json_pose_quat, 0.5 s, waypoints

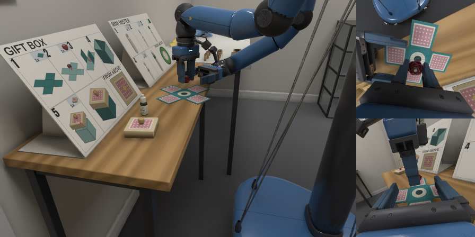R 449 -75 57, 57 82 0, 82 -57 0, 94. L 470 -41 64, 0 0 -100, 57 82 0, 37. Base. Camera 276 847 354, 22 -86 -45, -97 -24 -2
{"right": {"position": [0.449, -0.075, 0.057], "rotation": [0.329, -0.627, -0.326, -0.626], "gripper": 0.094}, "left": {"position": [0.470, -0.041, 0.064], "rotation": [0.001, 0.298, 0.954, 0.000], "gripper": 0.037}, "base": [0.000, 0.000, 0.000]}

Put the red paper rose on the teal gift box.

{"right": {"position": [0.435, -0.089, 0.055], "rotation": [0.310, -0.649, -0.321, -0.617], "gripper": 0.077}, "left": {"position": [0.473, -0.039, 0.055], "gripper": 0.031}}
